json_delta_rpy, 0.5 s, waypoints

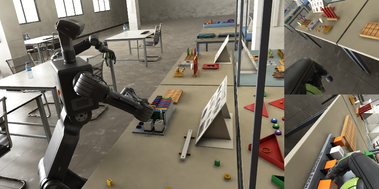R 446 67 46, 28 -27 -92, 75 66 4, 25, tips 13 25 124, 23 65 126, 6 65 125, -10 43 55, -22 42 51. L 380 450 335, 0 -1 -100, -94 -34 0, 35, tips 15 -12 124, 15 -81 126, 6 -43 74, -10 -41 66, -22 -39 59. Base. Camera -168 -1277 756, 38 85 -36, 89 -44 -10

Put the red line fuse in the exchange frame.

{"right": {"position": {"x": 0.4, "y": -1.2, "z": 69.1}, "rotation": {"roll": 0.0, "pitch": -0.1, "yaw": -0.1}, "grip": 0.36, "thumb": {"thumb_x": 1.0, "thumb_y": -3.0, "thumb_z": 0.0}, "index": {"index_x": 0.0, "index_y": 7.0, "index_z": 0.0}, "middle": {"middle_x": 0.0, "middle_y": 7.2, "middle_z": 0.0}, "ring": {"ring_x": 0.1, "ring_y": -1.8, "ring_z": 7.2}, "little": {"little_x": 0.1, "little_y": -1.6, "little_z": 7.0}}, "left": {"position": {"x": -0.1, "y": -0.5, "z": 0.4}, "thumb": {"thumb_x": 0.0, "thumb_y": -0.1, "thumb_z": 0.0}, "middle": {"middle_x": 0.0, "middle_y": 0.0, "middle_z": 0.1}, "ring": {"ring_x": 0.0, "ring_y": 0.0, "ring_z": 0.2}, "little": {"little_x": 0.5, "little_y": 0.2, "little_z": -0.3}}}
